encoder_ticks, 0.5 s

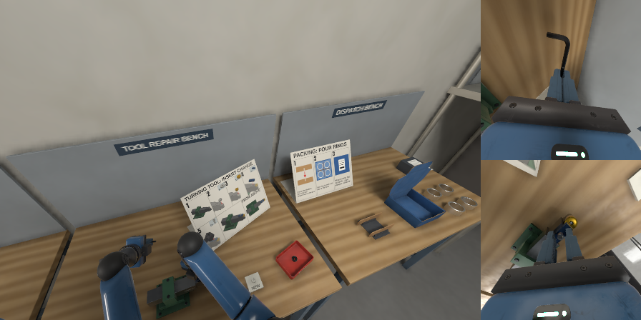R joints -51 23 83 0 -106 -116, 386 166 94, 0 0 -100, -22 -98 0, 21. L joints 33 -9 119 19 -71 -115, 478 395 136, 68 9 -72, 72 9 69, 6. Torso joints 771. Base. Camera 117 4 860, 79 4 -62, 5 -100 0
1464,2307,2997,2046,838,726,21,2425,1950,3405,2260,1240,734,6,771,0,0,2048

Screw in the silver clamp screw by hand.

1465,2307,2996,2047,838,839,9,2425,1950,3405,2260,1240,734,0,771,0,0,2048
